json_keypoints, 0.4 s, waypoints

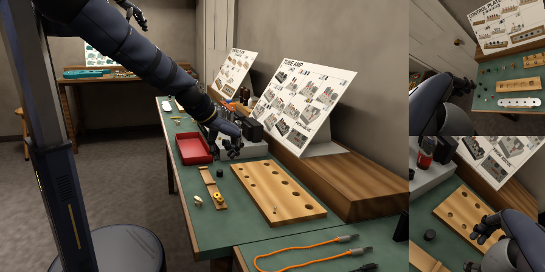R 212 -515 114, 0 1 -100, 92 -39 0, 31, tips 15 24 124, 24 70 125, 6 70 125, -10 40 66, -22 40 59. L 458 330 454, 0 0 -100, -100 0 0, 96, tips 15 12 123, 21 -106 124, 4 -106 125, -13 -107 122, -28 -104 102. Base. Camera -291 -955 450, 64 66 -38, 72 -69 0
{"right": {"points": [211.7, -515.5, 233.8, 188.6, -504.8, 113.8, 235.9, -524.9, 113.9], "thumb": [15.1, 23.7, 124.1], "index": [24.1, 70.0, 125.0], "middle": [6.3, 70.2, 125.2], "ring": [-9.7, 40.3, 65.8], "little": [-21.6, 39.6, 59.3]}, "left": {"points": [457.9, 329.8, 574.4, 399.9, 329.7, 454.4, 515.9, 329.7, 454.4], "thumb": [15.0, 12.0, 123.1], "index": [21.1, -105.7, 124.2], "middle": [4.0, -106.2, 125.3], "ring": [-12.6, -106.9, 121.5], "little": [-28.2, -104.4, 102.2]}, "base": [0.0, 0.0, 0.000]}

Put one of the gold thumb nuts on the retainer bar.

{"right": {"points": [148.6, -566.3, 195.5, 124.4, -556.9, 75.5, 172.4, -575.4, 75.4], "thumb": [15.3, 24.0, 124.1], "index": [24.1, 69.3, 124.9], "middle": [6.3, 70.3, 125.2], "ring": [-9.8, 39.7, 66.2], "little": [-21.5, 39.6, 59.3]}, "left": {"points": [458.8, 329.7, 573.9, 400.8, 329.7, 453.9, 516.8, 329.7, 453.9]}, "base": [-0.1, -0.1, 0.000]}
